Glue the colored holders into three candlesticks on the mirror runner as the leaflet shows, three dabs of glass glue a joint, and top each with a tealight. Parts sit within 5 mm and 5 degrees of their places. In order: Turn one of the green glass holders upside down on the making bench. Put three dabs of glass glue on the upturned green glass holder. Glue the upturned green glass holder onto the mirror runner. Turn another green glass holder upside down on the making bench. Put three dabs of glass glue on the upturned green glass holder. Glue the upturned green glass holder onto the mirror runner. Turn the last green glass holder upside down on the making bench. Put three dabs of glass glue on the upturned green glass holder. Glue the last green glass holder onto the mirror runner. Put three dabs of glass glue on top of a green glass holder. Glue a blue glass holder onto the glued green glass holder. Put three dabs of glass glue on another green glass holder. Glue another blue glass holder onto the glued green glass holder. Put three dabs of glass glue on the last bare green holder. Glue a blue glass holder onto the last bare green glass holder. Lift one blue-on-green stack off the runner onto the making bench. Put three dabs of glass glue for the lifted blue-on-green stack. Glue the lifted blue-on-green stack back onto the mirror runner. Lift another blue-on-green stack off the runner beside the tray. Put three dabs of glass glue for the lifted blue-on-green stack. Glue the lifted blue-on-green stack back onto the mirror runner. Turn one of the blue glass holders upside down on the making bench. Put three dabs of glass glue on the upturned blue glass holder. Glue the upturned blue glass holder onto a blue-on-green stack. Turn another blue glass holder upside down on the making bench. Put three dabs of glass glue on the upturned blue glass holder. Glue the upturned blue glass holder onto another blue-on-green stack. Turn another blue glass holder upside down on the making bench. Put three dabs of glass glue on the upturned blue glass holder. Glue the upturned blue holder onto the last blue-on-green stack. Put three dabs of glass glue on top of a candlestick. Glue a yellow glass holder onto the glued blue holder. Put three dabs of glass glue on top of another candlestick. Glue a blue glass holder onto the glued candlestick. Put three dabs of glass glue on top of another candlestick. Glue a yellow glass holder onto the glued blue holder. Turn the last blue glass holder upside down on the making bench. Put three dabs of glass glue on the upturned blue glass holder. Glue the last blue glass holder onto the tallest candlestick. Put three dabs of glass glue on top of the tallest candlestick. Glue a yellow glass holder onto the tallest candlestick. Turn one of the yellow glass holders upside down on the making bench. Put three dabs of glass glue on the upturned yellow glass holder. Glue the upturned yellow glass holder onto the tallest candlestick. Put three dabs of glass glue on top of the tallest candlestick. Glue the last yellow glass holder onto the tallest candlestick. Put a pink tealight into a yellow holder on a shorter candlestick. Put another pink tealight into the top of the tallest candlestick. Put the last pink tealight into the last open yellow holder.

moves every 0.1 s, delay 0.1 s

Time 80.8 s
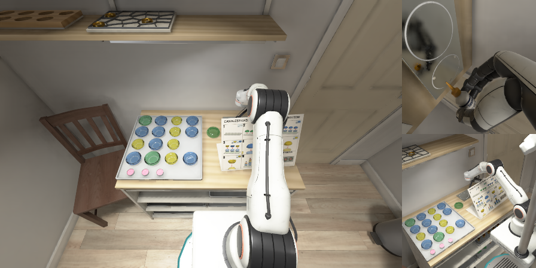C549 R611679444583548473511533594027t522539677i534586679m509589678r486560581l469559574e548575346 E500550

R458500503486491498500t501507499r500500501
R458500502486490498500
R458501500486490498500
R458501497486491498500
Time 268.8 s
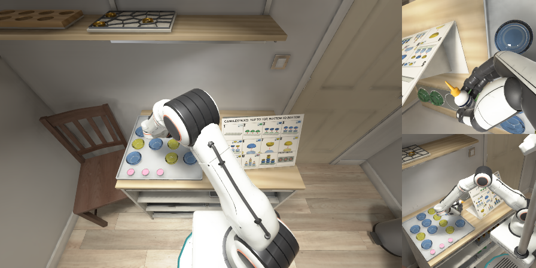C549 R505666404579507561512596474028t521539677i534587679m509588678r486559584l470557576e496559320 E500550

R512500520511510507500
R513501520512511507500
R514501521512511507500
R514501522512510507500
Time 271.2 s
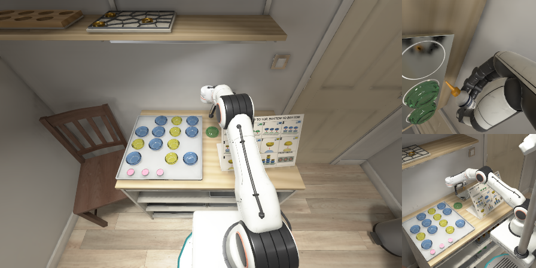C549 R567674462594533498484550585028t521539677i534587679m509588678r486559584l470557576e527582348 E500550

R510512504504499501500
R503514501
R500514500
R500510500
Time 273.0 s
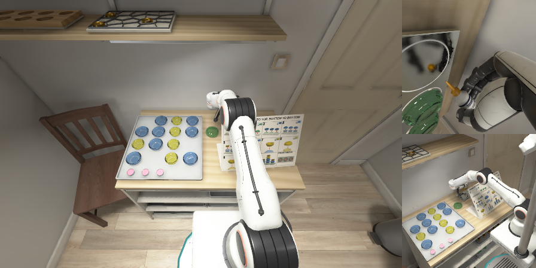C549 R572684465593535501482544588028t521539677i534587679m509588678r486559584l470557576e530587351 E500550

R501506498
R501507498500499499500
R500507498
R499506498
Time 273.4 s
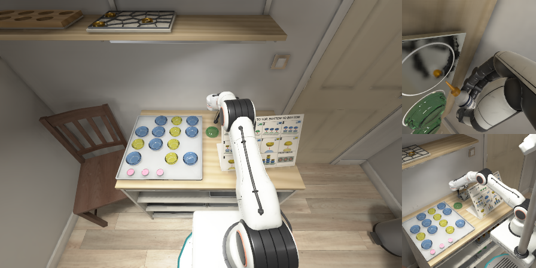C549 R573687465594535502482544588028t521539677i534587679m509588678r486559584l470557576e530588351 E500550

R499505499
hold
R501500499
R501499499
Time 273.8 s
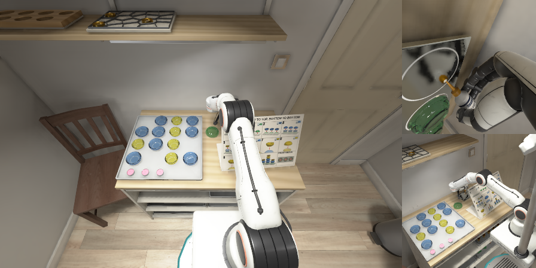C549 R572689465594535502482544588028t521539677i534587679m509588678r486559584l470557576e530590352 E500550

hold
hold
hold
R500498500
R500497501
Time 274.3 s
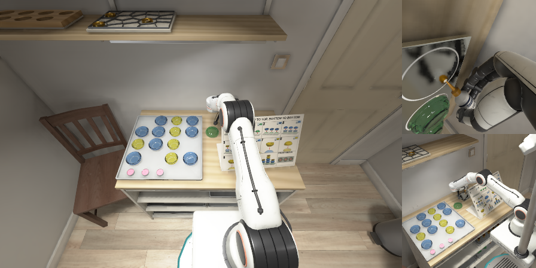C549 R572689465594535502482544588028t521539677i534587679m509588678r486559584l470557576e530590352 E500550

R500498501
hold
hold
hold
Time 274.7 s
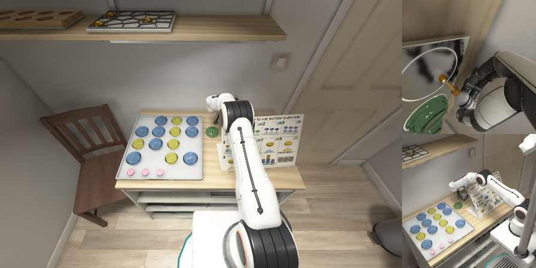C549 R572689465594535502482544588028t521539677i534587679m509588678r486559584l470557576e530590352 E500550

Rt501510497i500496498m499495498
Rt501514497i499494498m499493498r500501498l500501498
Rm499493497r500501497
Rt501513497r500501497l500501497
Rm500493497r500501497l500501498
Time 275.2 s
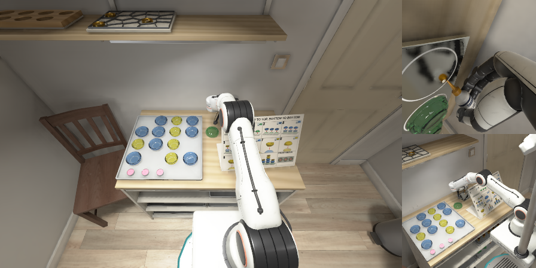C549 R572689465594535502482544588027t522540677i534587678m509588678r486560582l469558575e530590352 E500550

hold
hold
R501496499t500511497i499495498m500495498r500501499
R500494498t500509498i500496499
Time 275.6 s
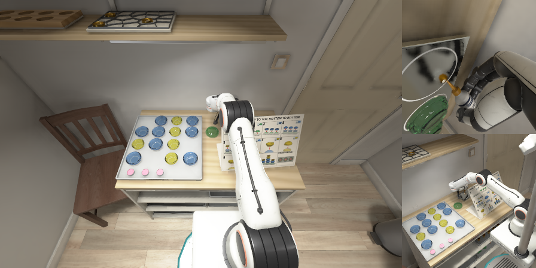C549 R572689465594535502482544588027t522540677i534587678m509588678r486560580l469559573e530590352 E500550

R496493497t500508498m500496498
R491494496t500507498
R486496495i499497499m500496499r499500500
R483499494t500507499r499500501
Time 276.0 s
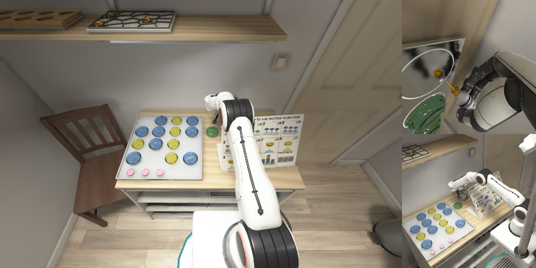C549 R569686465594535502482544588027t522539676i534587678m509588678r486561580l469559573e529588351 E500550

R482500494t500506499l501499501
R481500494500500499500r500499502l501499502
R481500494
R483500495
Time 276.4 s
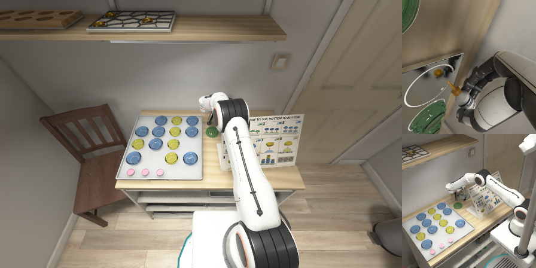C549 R561687462594534502482544588028t522539677i534587678m509588678r485560581l469558574e525588350 E500550

R486501496r500500501l501500501
R490502495
R494503496
R498503498
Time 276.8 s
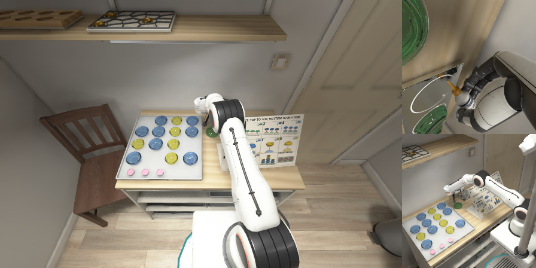C549 R555688461594534502482544588028t522539677i534587678m509588678r486560583l469558575e521588349 E500550

R500503499
hold
R501500499501500500500
R501499499
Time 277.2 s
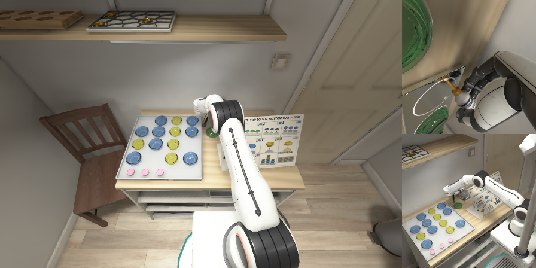C549 R555689461594534502482544588028t522539677i534587678m509588678r486560583l469558575e521589350 E500550

hold
hold
R500498498
R500497498
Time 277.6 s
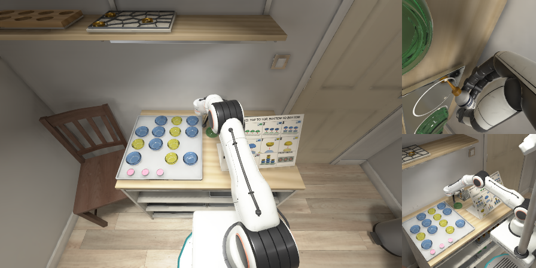C549 R555689461594534502482544588028t522539677i534587678m509588678r486560583l469558575e521589350 E500550

R500497499
R500498499
hold
hold
Rt499507498m499496498r500499501l501499501
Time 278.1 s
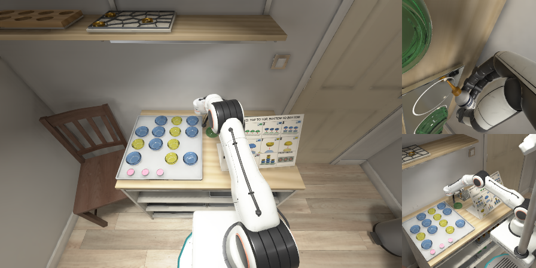C549 R554688460594534502482544588028t522539677i534587678m509588678r486560583l469558575e521588349 E500550

Rt500511497i500495499m499494497r500500499l501500500
Rt500513497m499493497r500501498l500501499
Rr500501497l500501498
Rt500513497i499494498r500501497l500501498
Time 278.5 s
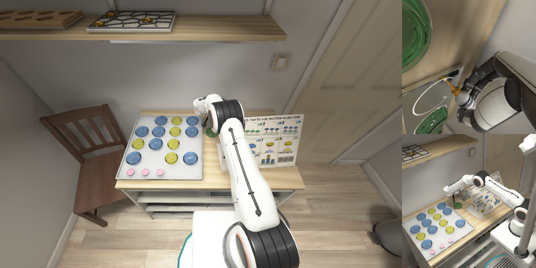C549 R554688460594534502482544588027t521539676i534587678m508588678r486560582l469559575e521588349 E500550

hold
hold
R501496499t500511498i499496499m500494498l500500499
R501494498t500509498i499497499m500495498
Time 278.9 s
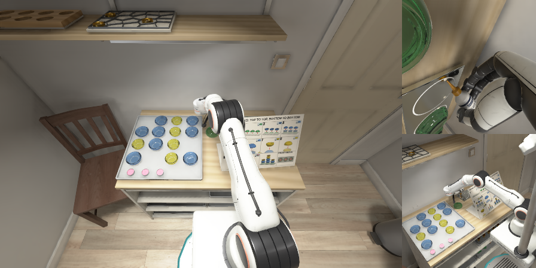C549 R554688460594534502482544588027t521539676i534587678m508588678r486561580l469559573e521588349 E500550

R504493495t500508498
R508495492m500496498
R512496489t500507499m500496499l501500501
R514499486i500498500r500500501
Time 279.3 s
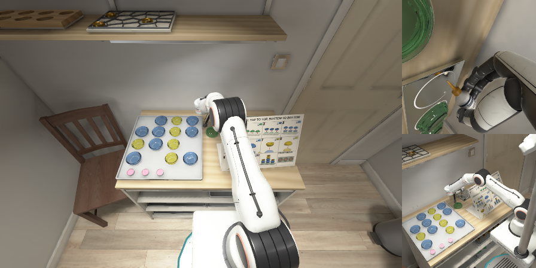C549 R557686458594534503482544588027t521539676i534587678m509588678r486561580l468559572e522585348 E500550

R515499486t500506499
R515500485499501501500r500499502l501499502
R514500486
R514500485
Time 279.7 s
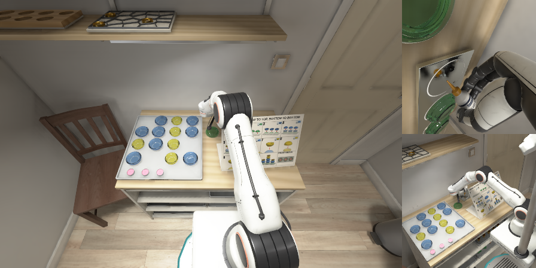C549 R563687452594534502482544588028t521539677i534588679m509588678r486560581l469558574e524579347 E500550

R512501487
R509502490
R505503494
R502503497
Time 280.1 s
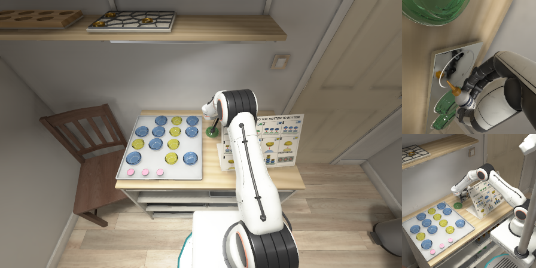C549 R567688448594535502482544588028t521539677i534588678m509588678r486560582l469558574e527576345 E500550

R501503498
Rr500500501l501500501
hold
hold
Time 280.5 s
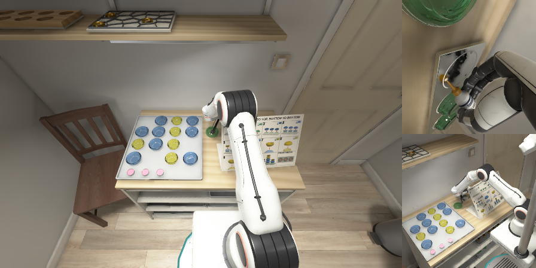C549 R567689447594534502482544588028t521539677i534588678m509588678r486560583l470558575e527576346 E500550

R500499501
hold
R501499500
hold
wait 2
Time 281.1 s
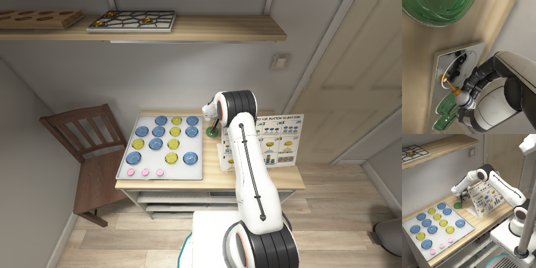C549 R567689448594535501482544588028t521539677i534588678m509588678r486560583l470558575e527577346 E500550

Rt501509498i499495499m500494498
Rt501513497i499494498m500493497r499500499l500500499
Ri499494498r499501498l500501498
Rt501514497i499493498m500492497r500501497
Rl500501498
hold
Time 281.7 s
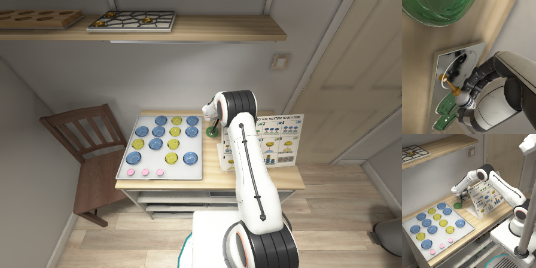C549 R567689448594534502482544588026t521539677i534587678m509588678r486561581l469559573e527577346 E500550

hold
R500496500t501512497i499495498m499493497r499501499
R500492500t500510498i499495499m499494498
R499486500t500509498i499496499
R499481499m500495498
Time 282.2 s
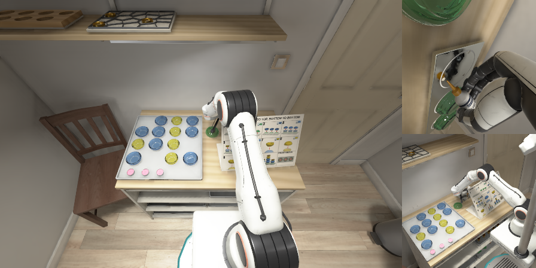C549 R567688448594534502482544588027t521539677i534587678m509588678r485561580l469559572e527576345 E500550

R497479499498499499500t500508499i499496499
R493480497496497497500r500499501l501500501
R487485495494495495500l501499501
R482489494492494493500t500508498i500497499m500496499r500499502l501499502
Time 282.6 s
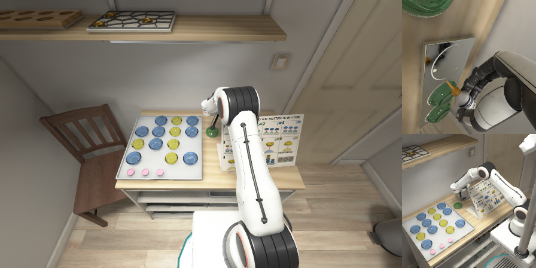C549 R565680448594533503481547586027t521538677i534587678m509588678r485561580l469559573e526571343 E500550

R479494493490493491500
R477495493488492490500
R476496491488492490500r500500501l501500501
R476497490488493491500
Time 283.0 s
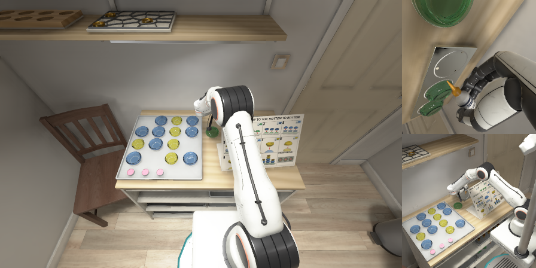C549 R556676446597521510479562576027t521539677i534587678m509588678r485560582l469558574e521570341 E500550

R476497489488493491500
R475495489488492491500
R475495488488492491500
R475496488488492491500
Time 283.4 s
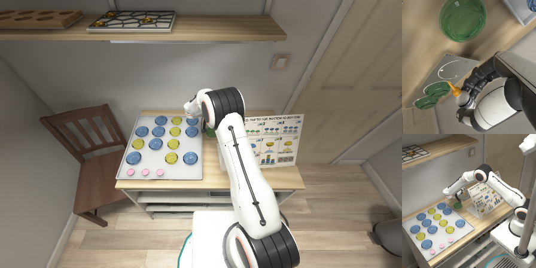C549 R545674442598510519480577560027t521539677i534587678m509588678r486560583l469558575e515571339 E500550

R477496486488492491500
R477496484488492491500
R477495483488492491500
R476495481488492491500
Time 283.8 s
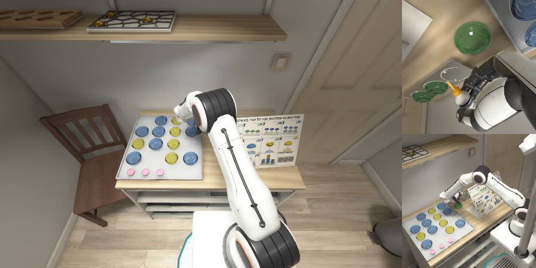C549 R534672437595501531485589542027t521539677i534587678m509588679r486560583l469558575e509570337 E500550

R477495480489492491500
R478495479489492491500
R479495477489492490500
R479495476489492490500t501507499
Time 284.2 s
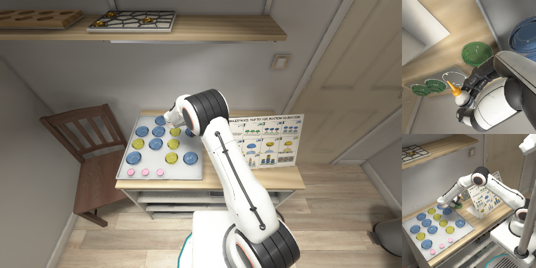C549 R523670430589495545493597524027t521539677i534587678m509588679r486560583l469558575e503568332 E500550

R480495474489492490500
R483494472489492491500
R484493469489492490500
R485492467490492490500
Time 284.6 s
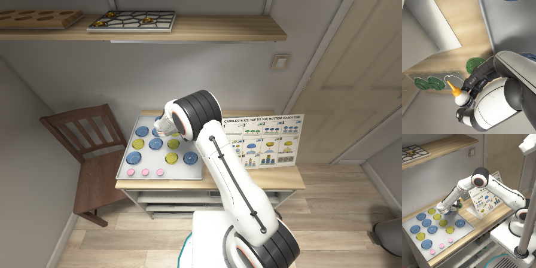C549 R514668419581491558506600506027t522539677i534587678m509588678r486560583l469558575e498564326 E500550

R487494466491492490500
R489494466491492489500
R492495467490492489500
R494494469491492489500
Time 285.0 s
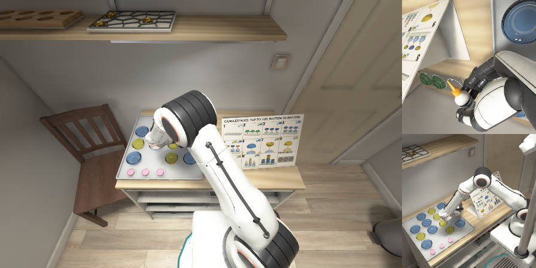C549 R506665405570489571522597493027t522539677i534587678m509588678r486560583l469558575e494560319 E500550

R494495469491492489500
R494497470490492489500
R495499472490492489500
R496499473491492489500
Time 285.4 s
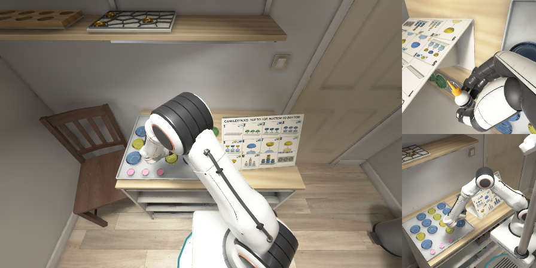C549 R502664393558491581539590483027t522539677i534587678m509588678r486560583l469558575e492556311 E500550

R496500475491492489500
R496501478491493488500
R496502480491493488500
R495503481490493489500
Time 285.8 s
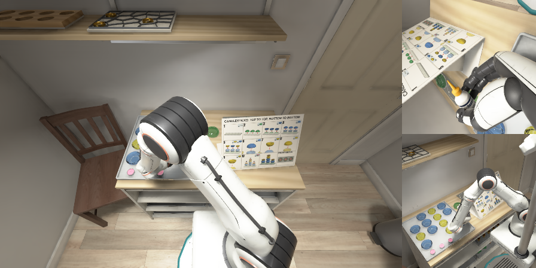C549 R499665383545494589557579476027t522539677i534587678m509588678r486560583l469558575e489554306 E500550

R495503481490493489500
R494504483490493489500
R495505484490493488500
R495505485490493488500
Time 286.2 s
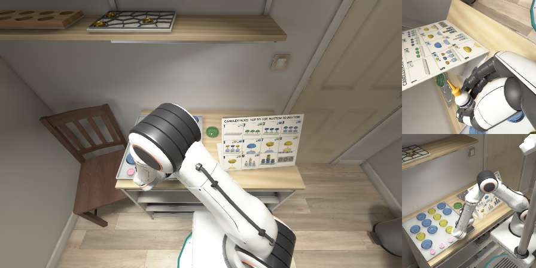C549 R496667375533502594572563473027t522539677i534587678m509588678r486560583l469558575e485555301 E500550

R494506485490494488500
R494506485490494488500
R493507485489494488500
R494507485489494488500
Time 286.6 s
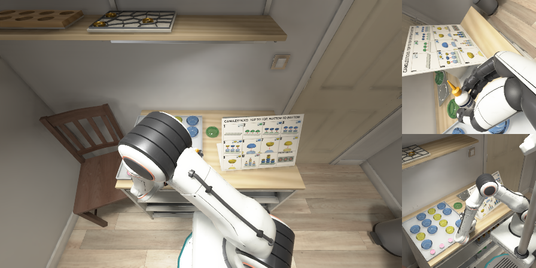C549 R493670368525512596585544472027t522539677i534587678m509588678r486560583l469558575e481556298 E500550

R494507486490494488500
R495507486490494488500
R495508486490494489500
R494509486489495489500
